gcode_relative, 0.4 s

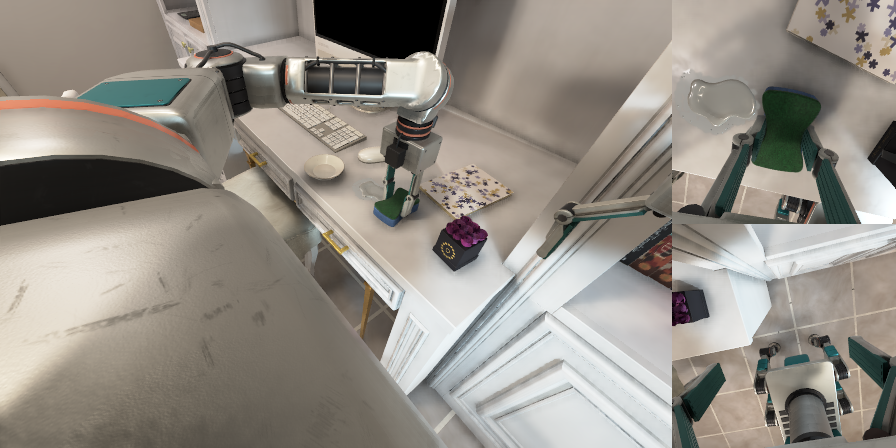R 495 3 206, 0 0 -100, 0 -100 0, 144. L 567 369 31, 0 0 -100, 7 -100 0, 44. Camera 165 63 489, 40 54 -74, 80 -59 0

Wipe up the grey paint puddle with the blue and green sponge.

T1 G91 G1 X0.0 Y0.0 Z0.0 A0.0 B0.0 C0.0 S144.0
T2 G91 G1 X-0.5 Y7.2 Z-0.6 A0.0 B0.0 C0.0 S42.4
